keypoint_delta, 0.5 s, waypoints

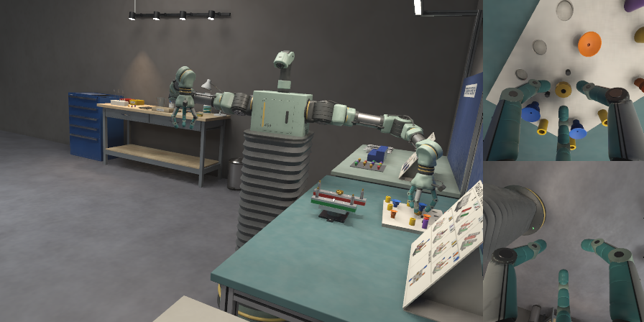R -267 243 1746, 0 100 0, -94 0 35, 63, tips 0 -39 147, 34 20 147, -34 20 147. L 778 467 1395, 1 100 0, -67 1 -74, 48, tips 0 32 147, 28 -16 147, -28 -16 147. Base. Camera 513, 2 23 97, 100 -7 0

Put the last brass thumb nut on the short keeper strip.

R499500500496501502505501499t500499500i500500500m500500500 L500512500502500504496500497t500496500i496502500m503502500 B500500500
